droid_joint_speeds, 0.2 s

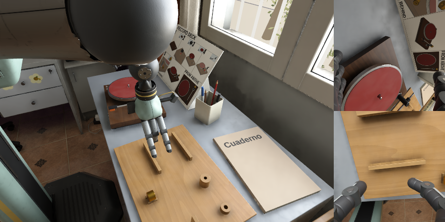R joints 105 50 -121 125 -68 -4 -106, 415 -238 126, 1 0 -100, -3 -100 0, 60, tips 0 -43 145, 23 103 129, 0 34 146, -23 101 131. L joints 88 83 -107 128 -36 -15 -90, 499 278 163, 51 -35 -79, 65 -44 62, 126, tips 0 75 145, 23 -74 147, 0 -74 147, -23 -74 147. Torso joints 722. Base. Camera 259 -687 592, 34 70 -63, 90 -44 0

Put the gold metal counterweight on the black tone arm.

[0.23, 0.60, -0.32, 0.17, 0.01, -0.07, -0.59, 0.59, 0.000, 0.007, -0.003, 0.000, 0.000, 0.000, 0.000, -0.027, -0.005, 0.000, 0.000, 0.000, 0.01, 0.00, 0.01, 0.00, -0.01, 0.01, 0.01, 0.00, 0.000, 0.000, 0.000, 0.000, 0.000, 0.000, 0.000, 0.000, 0.000, 0.000, 0.000, 0.000, -0.004, 0.000, 0.000, 0.00]
